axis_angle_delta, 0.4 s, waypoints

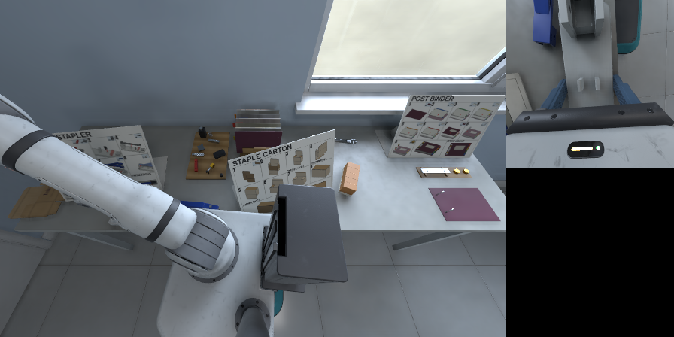R 393 -130 23, -34 -2 -94, -7 100 0, 76. Base. Head -85 58. Camera -69 81 793, 5 -53 -85, -100 -9 0

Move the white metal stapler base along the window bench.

position: -0.1 0.0 -0.6; gripper: 9.2
